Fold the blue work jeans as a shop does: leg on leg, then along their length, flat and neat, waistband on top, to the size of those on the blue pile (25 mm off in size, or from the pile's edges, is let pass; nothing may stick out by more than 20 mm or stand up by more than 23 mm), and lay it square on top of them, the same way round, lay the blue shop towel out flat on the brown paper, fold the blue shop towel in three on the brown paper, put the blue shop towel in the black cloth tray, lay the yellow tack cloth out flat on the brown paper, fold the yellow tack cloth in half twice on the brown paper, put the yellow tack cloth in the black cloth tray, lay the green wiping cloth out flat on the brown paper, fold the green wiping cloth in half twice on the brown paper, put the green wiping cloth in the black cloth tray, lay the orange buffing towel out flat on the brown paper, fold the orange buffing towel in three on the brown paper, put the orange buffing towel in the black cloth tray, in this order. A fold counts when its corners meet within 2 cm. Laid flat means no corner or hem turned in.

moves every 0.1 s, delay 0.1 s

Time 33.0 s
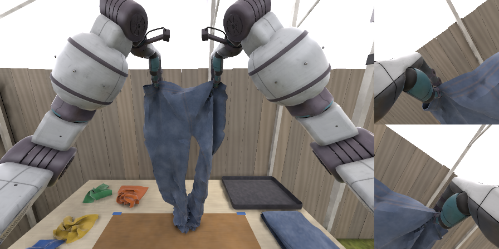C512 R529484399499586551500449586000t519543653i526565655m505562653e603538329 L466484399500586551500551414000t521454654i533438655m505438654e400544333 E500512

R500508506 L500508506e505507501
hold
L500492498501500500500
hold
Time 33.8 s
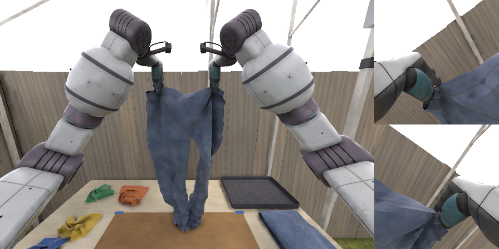C512 R529489405500586550500450586000t519543653i526565655m505562653e600543333 L466489405500587550500550413000t521454654i533438655m505438654e402549336 E500512

hold
hold
R501475494503500500500 L500476494503500500500
R501456492505500500500 L500456492505500500500
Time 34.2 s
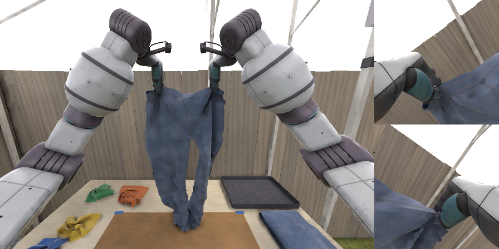C512 R529489405500587550500450587000t519543653i526565655m505562653e600543332 L466489405500587550500550413000t521454654i533438655m505438654e402548335 E500512

R501446490506500500500 L500446490506500500500
R501450491506501500500 L499451491506499500500
R500451494506501500500 L500452494507500500500
R500449495506500500500 L500450495507500500500
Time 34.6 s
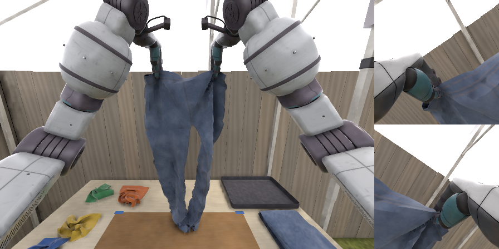C512 R530469403500583556500444583000t519543653i526565655m505562653e596531332 L465469403500583556500556417000t521454654i533438655m505438654e406536336 E500512

R500450495507500500500 L499450494506500500500e507465494
R500450493507500500500e492469493 L500450492507500500500
R500449491507500500500 L500449490507500500500
R500448490507500500500 L500448490507500500500
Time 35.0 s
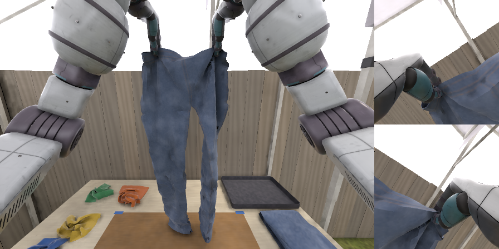C512 R529447401501578563500437578000t519543653i526565655m505562653e591517329 L465447401500578563500563422000t521454654i533438655m505438654e409521332 E500512

R500451492507500500500 L500449491507500500500
R500455494506500500500 L500454494507500500500
R500473497504500500500 L500471497
R500490499 L500490499
